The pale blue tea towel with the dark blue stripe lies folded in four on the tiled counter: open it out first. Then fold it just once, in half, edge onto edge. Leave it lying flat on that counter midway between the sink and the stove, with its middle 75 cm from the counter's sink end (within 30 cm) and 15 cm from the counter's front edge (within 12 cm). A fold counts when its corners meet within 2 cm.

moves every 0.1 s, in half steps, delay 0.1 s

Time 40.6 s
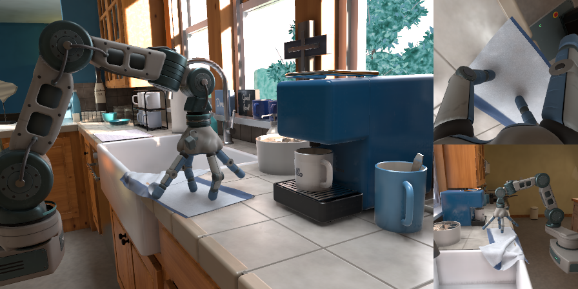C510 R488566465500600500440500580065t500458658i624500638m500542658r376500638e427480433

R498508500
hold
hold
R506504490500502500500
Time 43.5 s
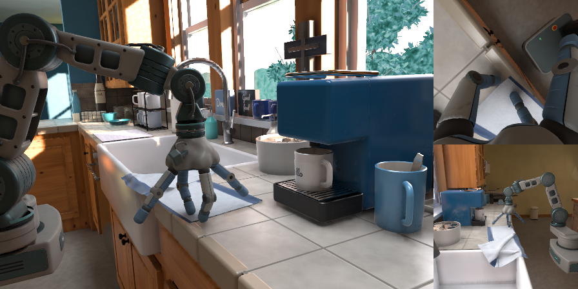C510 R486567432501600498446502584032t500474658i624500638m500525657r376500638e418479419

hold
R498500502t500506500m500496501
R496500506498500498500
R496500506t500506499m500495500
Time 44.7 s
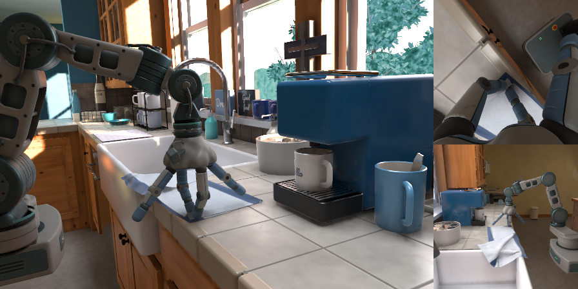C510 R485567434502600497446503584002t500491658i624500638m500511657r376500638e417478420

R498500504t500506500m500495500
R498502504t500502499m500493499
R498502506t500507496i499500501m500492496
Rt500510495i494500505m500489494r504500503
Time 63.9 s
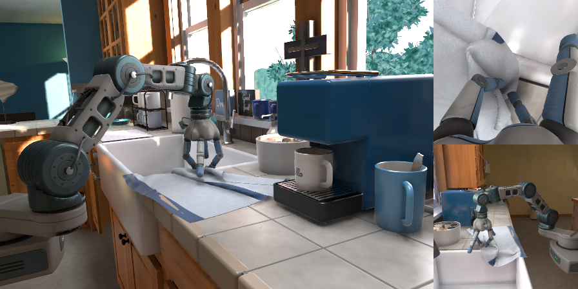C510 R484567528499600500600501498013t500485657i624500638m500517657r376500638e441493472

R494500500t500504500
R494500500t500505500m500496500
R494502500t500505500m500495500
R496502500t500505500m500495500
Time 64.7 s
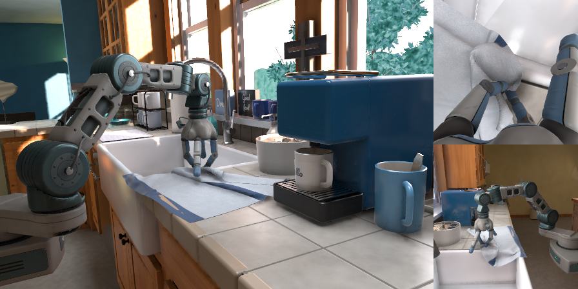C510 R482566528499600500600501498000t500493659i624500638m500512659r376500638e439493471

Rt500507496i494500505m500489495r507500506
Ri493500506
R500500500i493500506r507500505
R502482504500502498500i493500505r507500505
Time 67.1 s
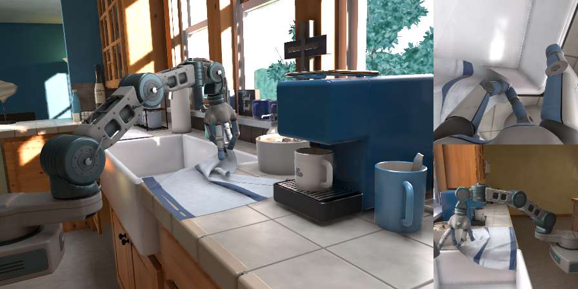C510 R503556561514598512598488483000t500493659i607500651m500512659r393500650e447503499

hold
hold
hold
R496490510502500498500
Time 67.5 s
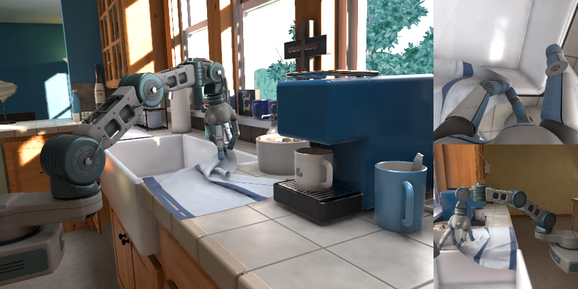C510 R503557561515598512598488484000t500493659i607500651m500512659r393500650e447503499

R492482518504500496500
R488478524504500496500
R490480524504500496500
R490480524506500496500
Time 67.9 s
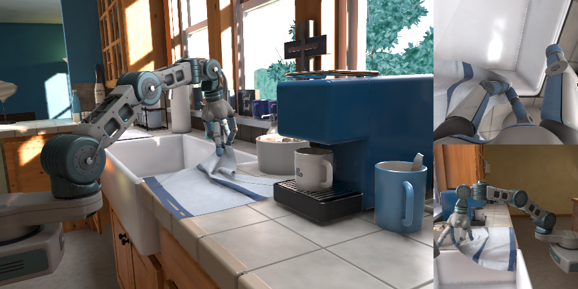C510 R501552565517597515598486483000t500493659i607500651m500512659r393500650e444502502

R490480522506500496500
R492478520504500496500
R492482520504500498500
R494490514502500498500
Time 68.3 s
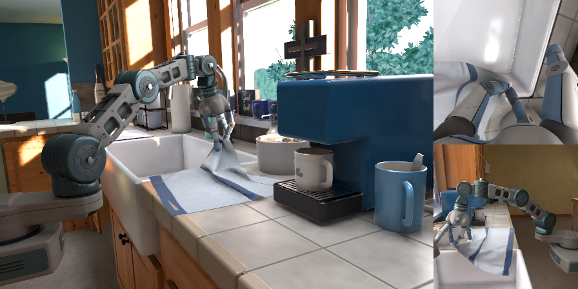C510 R500548570519596518597484483000t500493659i607500651m500512659r393500650e443501503

hold
hold
hold
hold
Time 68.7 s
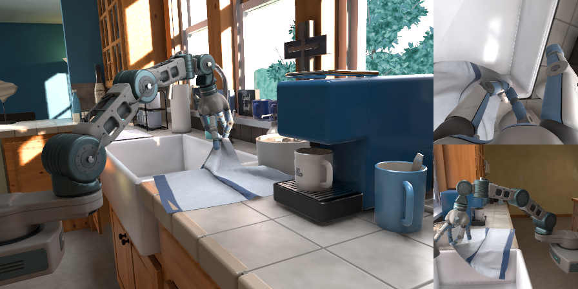C510 R499548571520596519597483483000t500493659i607500651m500512659r393500650e442501504

hold
hold
hold
hold
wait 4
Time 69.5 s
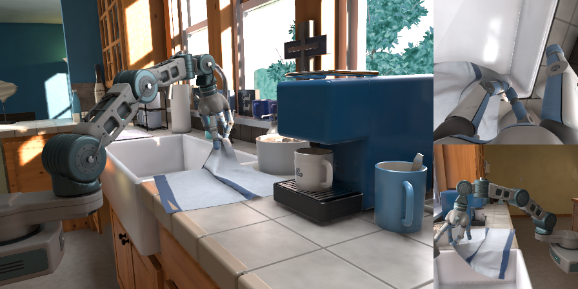C510 R499548571520596519597483483000t500493659i607500651m500512659r393500650e442500504

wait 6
R492490482
R482480466498500502500
R474472450496500504500
R466472444496500504500
R456476440496500504500
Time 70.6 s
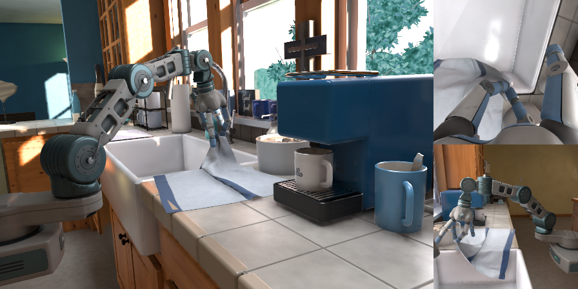C510 R496544564519597518597484483000t500493659i607500651m500512659r393500651e440496498

R446480436494500506500
R438490440492500508500e472474446
R432498444492500510500
R432506444492500510500
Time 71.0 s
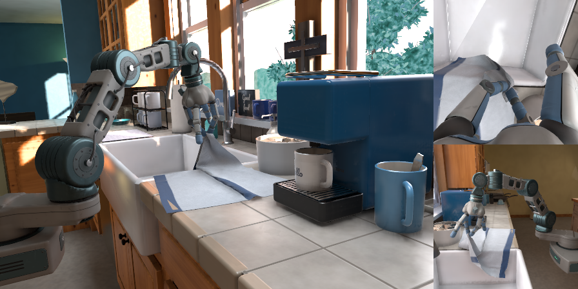C510 R485540551516598514598487483000t500493659i607500651m500512659r393500651e434488485

R432512444490500510500
R432522450490500510500
R434528454490500512500
R438536456490500512500
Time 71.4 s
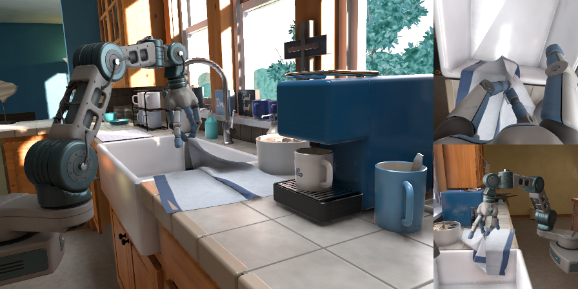C510 R468544538509599507598492484000t500493659i607500651m500512659r393500651e427485470

R444540462490500512500
R450544468492500510500
R456544472494500508500
R462544476
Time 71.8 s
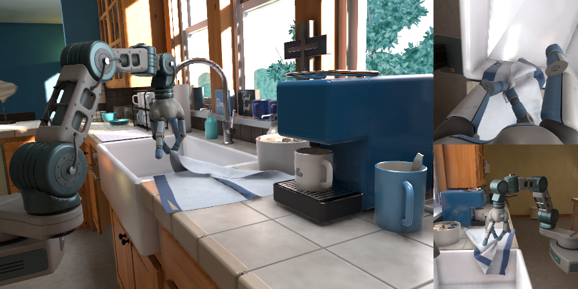C510 R457552531503600501599498484000t500493659i607500651m500512659r393500651e425485465

R470542480
R476536484500500502500
R482530488
R490518494
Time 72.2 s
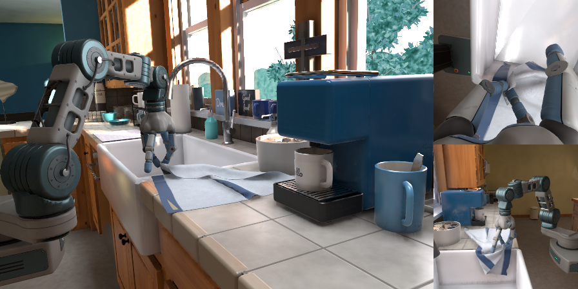C510 R450560526501600500599499484000t500493659i607500651m500512659r393500651e422484461

hold
R500500500
hold
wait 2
R492502508
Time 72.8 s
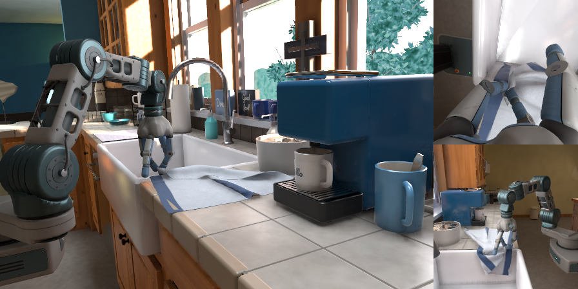C510 R449563526500600500599500484000t500493659i607500651m500512659r393500651e422484460

R482504516
R478506520
R480506516
R488502510
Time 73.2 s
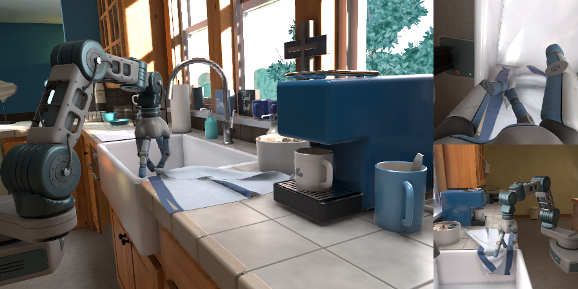C510 R445564529500600500599500484000t500493659i607500651m500512659r393500651e421485463

hold
R500500500
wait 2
R498500500t500507496i501500500m500491495
R496500502t500500498i505500497m500497497r495500497
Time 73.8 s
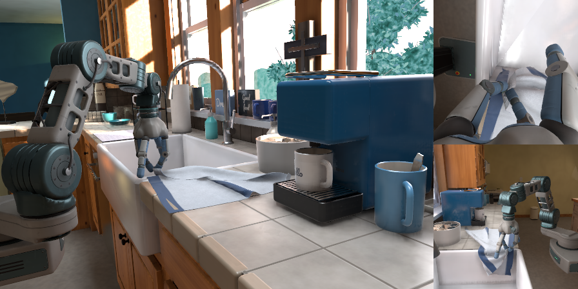C510 R444564530500600500599500484000t500493659i607500651m500512659r393500651e421485463

R496500502t500488499i512500491m500508498r488500492
R496500502t500484500i515500488m500514499r485500488
R496500502t500484499i512500490m500515500r488500490
Rt500490499m500509500
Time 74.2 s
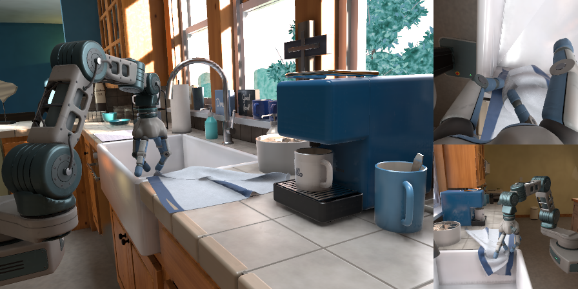C510 R444564530500600500599500484021t500480658i619500642m500520657r380500642e421485463

R496500502m500504500
Rt500498500
hold
hold
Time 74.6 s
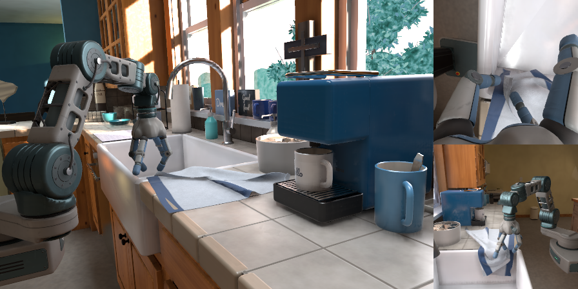C510 R443564531500600500599500484034t500473657i623500638m500526657r376500638e420485463

hold
R500498500
R500492500e498500500
R500476500e498484500
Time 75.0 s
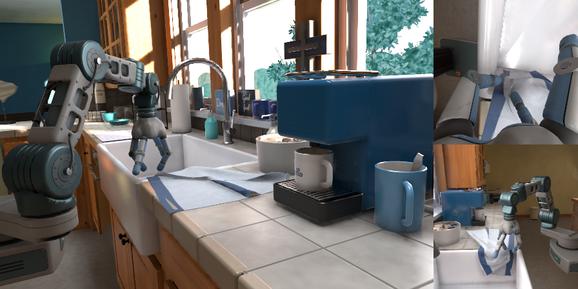C510 R443563531500600500599500484034t500473657i623500638m500526657r376500638e420485463

R500462500e500464500
R500452502e500456500
R500452500e500454500
R500458498e500454500
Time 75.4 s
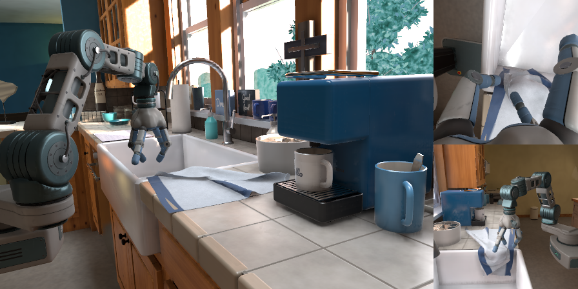C510 R443555531500600500599500484034t500473657i623500638m500526657r376500638e420479463

R500474500e500468500
hold
hold
hold
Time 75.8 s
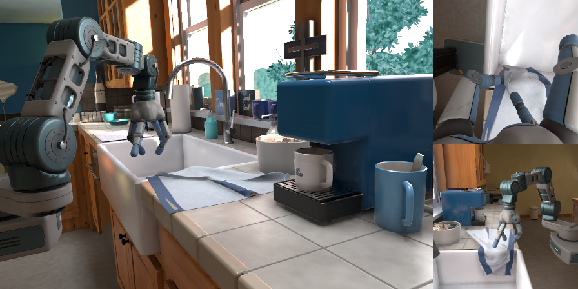C510 R443551531500600500599500484034t500473657i623500638m500526657r376500638e420472463

hold
hold
R512496482500496500500t500490500m500510500
R526494460500490500500t500478500m500522500
R542492434500486500500t500472500m500529500
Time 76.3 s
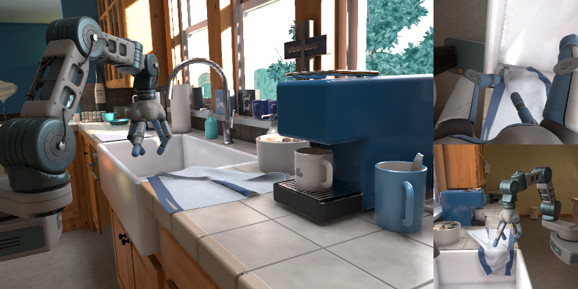C510 R444550528500600500599500486045t500468657i623500638m500531657r376500638e420472462

R552492418500482500500t500480500
R560494408500480500500
R564496404500480500500
R566500404498480500500
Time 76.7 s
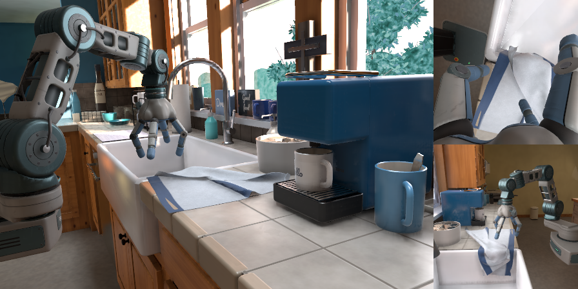C510 R456549510500600501600500500093t500444657i623500638m500556657r376500638e420469451

R568506404498480500500
R568512406498482500500
R568514406500482500500
R570514406500482500500e514510464
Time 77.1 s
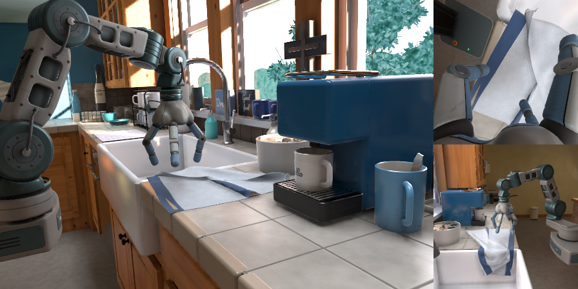C510 R470551490500600500599500514095t500443657i623500638m500557657r376500638e421467440

R570514404498484500500e516514468
R568516406498484498500
R564518412500484498500
R550530432500486498500
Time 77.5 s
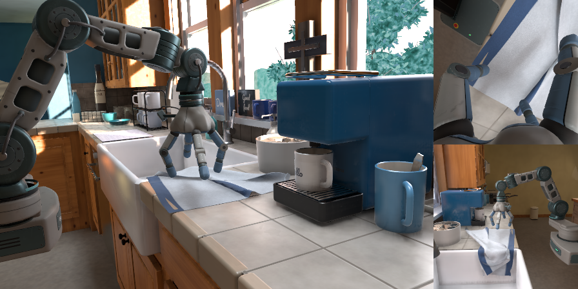C510 R486554467500600500596500528095t500443657i623500638m500557657r376500638e426470432

R534542454498492498500
R516546478498496500500
R506540496
R500528500
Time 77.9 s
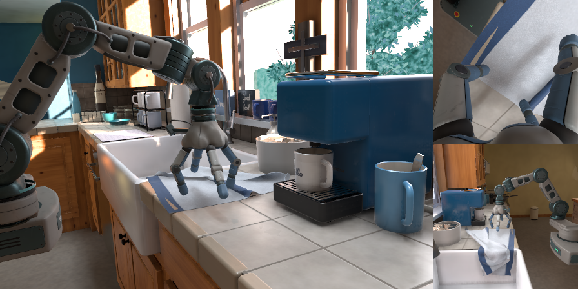C510 R491563461499600500595501532095t500443657i623500638m500557657r376500638e431473431

R498518502
R500516502
R500514500
R500508500
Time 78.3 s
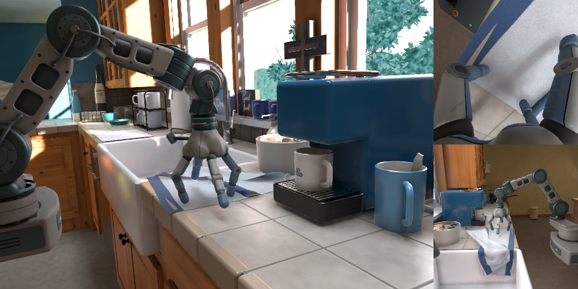C510 R491567461500600500595500532095t500443657i623500638m500557657r376500638e431474432

hold
R500504500
hold
R500504498
R508504488500496500500
R516504474500490500500
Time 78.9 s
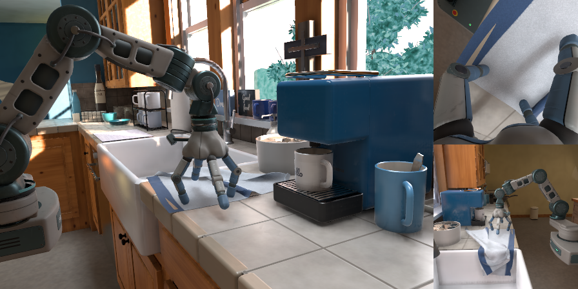C510 R491567461500600500594500533095t500443657i623500638m500557657r376500638e432474432

R520504466500488500500
R520504466500490500500t500500501
R520504468500490500500m500500501
R518504470500490500500
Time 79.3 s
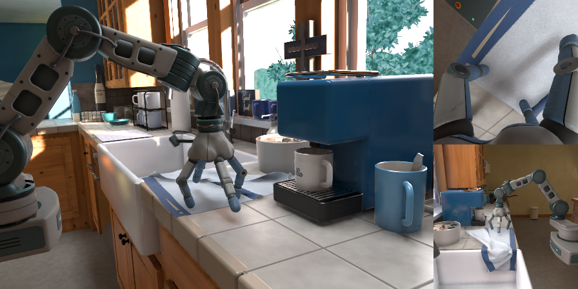C510 R495567454500600500592500540095t500443658i623500638m500557657r376500638e433474430

R512506480
hold
hold
R500506498
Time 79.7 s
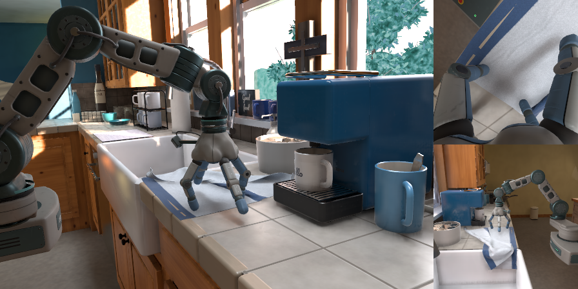C510 R497567451500600500590500543095t500443658i623500638m500557658r376500638e434475428

hold
Rm500501500
hold
hold
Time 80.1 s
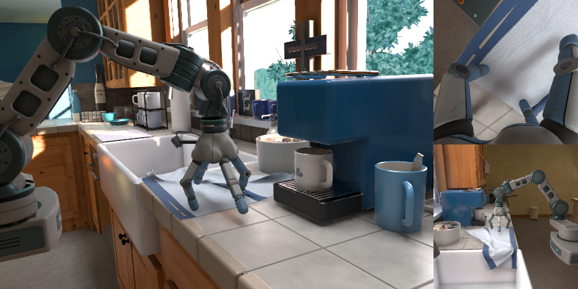C510 R497567451500600500590500543095t500443658i623500638m500557658r376500638e434475428

Rt500500499
hold
hold
R500482500t500507500m500493500e494504496
R502460504498504500500t500512501m500488500
